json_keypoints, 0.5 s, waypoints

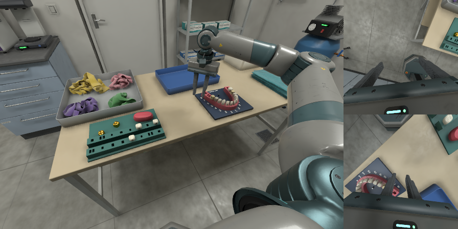R 582 -433 107, 1 -1 -100, 80 60 0, 35. L 441 421 264, 0 0 -100, 33 -94 0, 128. Base. Head -28 44. Camera 127 -38 520, 64 -33 -69, -46 -89 0
{"right": {"points": [581.2, -432.2, 227.3, 560.0, -449.4, 107.3, 603.9, -416.5, 107.3]}, "left": {"points": [441.1, 421.1, 384.1, 465.1, 351.5, 263.9, 415.9, 491.1, 264.3]}, "base": [0.0, 0.0, 0.000], "head": [-0.481, 0.764]}

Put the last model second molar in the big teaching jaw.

{"right": {"points": [571.1, -216.1, 226.4, 544.0, -219.9, 106.5, 598.2, -211.6, 106.4]}, "left": {"points": [441.1, 421.6, 384.0, 465.2, 351.8, 263.9, 416.0, 491.4, 264.1]}, "head": [-0.480, 0.763]}
